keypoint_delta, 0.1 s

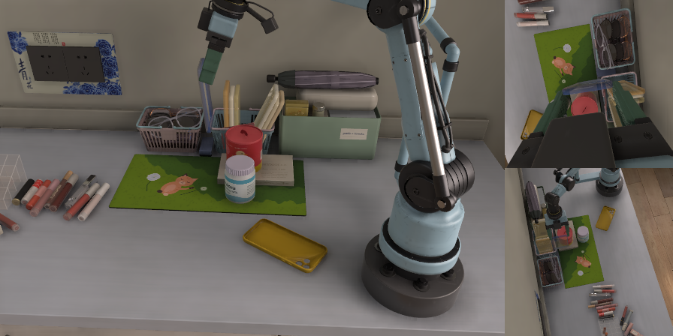R -86 374 921, -32 95 1, 3 0 100, 72. Camera 604, 0 56 83, 100 -1 0

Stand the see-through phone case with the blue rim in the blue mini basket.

R494500535507502504508502495
